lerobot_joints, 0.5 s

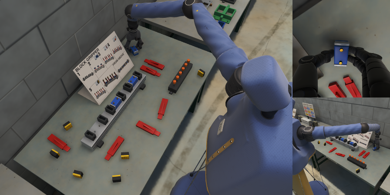R joints 97 66 -125 59 -66 16 -134, 719 -879 37, 1 0 -100, -76 -65 -1, 34, tips 0 -29 176, 15 27 178, -15 27 178. Torso joints 733. Base. Camera 384 485 1379, 10 -57 -82, -98 -18 0
{"j1.pos": 97.2, "j2.pos": 65.8, "j3.pos": -124.6, "j4.pos": 59.1, "j5.pos": -66.0, "j6.pos": 16.4, "j7.pos": -134.4, "grip.pos": 22, "thumb_x.pos": 0.0, "thumb_y.pos": -29.0, "thumb_z.pos": 175.7, "index_x.pos": 15.2, "index_y.pos": 27.1, "index_z.pos": 177.5, "middle_x.pos": -15.2, "middle_y.pos": 27.3, "middle_z.pos": 177.6, "t1.pos": 732.8, "forward.pos": 0.0, "left.pos": 0.0, "turn_left.pos": 0.0}

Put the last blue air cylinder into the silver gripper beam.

{"j1.pos": 105.2, "j2.pos": 67.5, "j3.pos": -123.6, "j4.pos": 61.2, "j5.pos": -74.5, "j6.pos": 14.2, "j7.pos": -136.4, "grip.pos": 12, "thumb_x.pos": 0.0, "thumb_y.pos": -1.6, "thumb_z.pos": 164.4, "index_x.pos": 15.2, "index_y.pos": 5.4, "index_z.pos": 169.6, "middle_x.pos": -15.2, "middle_y.pos": 5.6, "middle_z.pos": 170.4, "t1.pos": 733.0, "forward.pos": 0.0, "left.pos": 0.0, "turn_left.pos": 0.0}
